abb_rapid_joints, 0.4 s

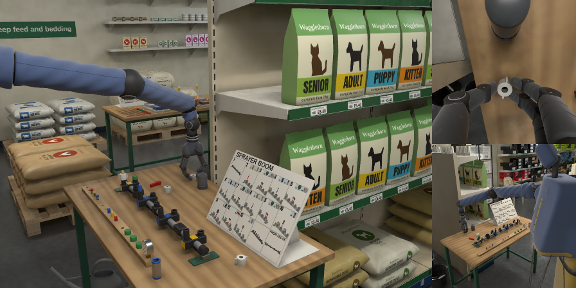R joints 76 46 -103 35 -68 12 -43, 861 -750 878, 0 1 -100, -59 81 0, 22, tips 0 -24 177, 15 21 179, -15 19 179. Torso joints 894. Base. Camera -946 -1317 1584, 93 23 -28, 24 -97 -1
MoveAbsJ [75.8,45.6,-102.6,35.4,-67.9,12.3,-42.7], vmax, fine, tool0;
g_MoveTo 21.5;
Set_thumb [0.0,-23.6,177.3];
Set_index [15.2,21.4,178.9];
Set_middle [-15.2,19.4,178.7];
Set_torso [893.7];
Set_base [0.0,0.0,0.0];

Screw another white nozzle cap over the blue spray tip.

g_MoveTo 4.7;
Set_thumb [0.0,-13.2,174.0];
Set_index [15.2,12.8,176.7];
Set_middle [-15.2,15.0,176.7];
